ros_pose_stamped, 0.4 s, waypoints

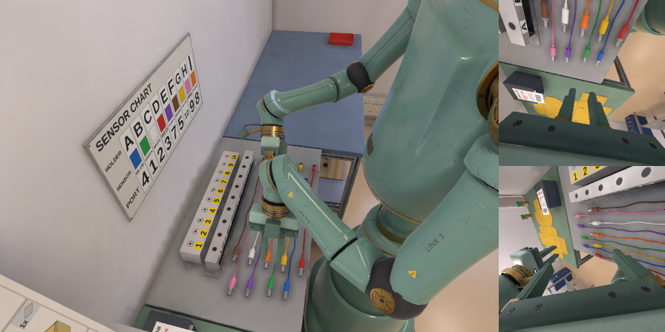R 375 20 213, -7 72 -69, 9 -69 -72, 110. L 329 215 179, 0 42 -91, -100 0 0, 24. Base. Camera 269 549 836, 20 -67 -72, -97 -24 -5
right_pose: {position: {x: 0.3753, y: 0.0196, z: 0.2127}, orientation: {x: -0.918, y: -0.056, z: 0.015, w: 0.392}}
right_gripper: {position: 0.1100}
left_pose: {position: {x: 0.3287, y: 0.2149, z: 0.1793}, orientation: {x: -0.692, y: 0.690, z: 0.152, w: 0.150}}
left_gripper: {position: 0.0237}
base: {forward: 0.0000, left: 0.0000, turn_left: 0.000}

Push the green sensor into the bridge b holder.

right_pose: {position: {x: 0.3145, y: -0.0263, z: 0.1727}, orientation: {x: -0.905, y: -0.380, z: 0.099, w: 0.162}}
left_pose: {position: {x: 0.3281, y: 0.2156, z: 0.1788}, orientation: {x: -0.694, y: 0.687, z: 0.153, w: 0.151}}
base: {forward: 0.0003, left: -0.0002, turn_left: 0.000}
